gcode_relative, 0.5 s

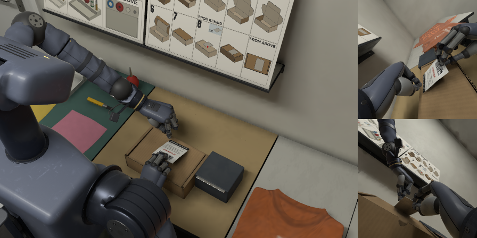R 388 -67 116, 94 3 -33, 33 1 94, 0, tips 16 43 124, 24 55 124, 6 55 123, -11 43 56, -22 42 51. L 483 -34 113, 5 -34 -94, -16 93 -34, 0, tips 7 -45 123, 18 -47 124, 6 -43 74, -10 -41 66, -21 -39 59. Base. Camera -189 -482 1135, 56 34 -76, 50 -87 -2

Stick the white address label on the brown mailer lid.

T1 G91 G1 X-4.1 Y-0.6 Z-11.4 A0.5 B-0.2 C0.0 S0.0
T2 G91 G1 X-6.1 Y-23.4 Z-6.6
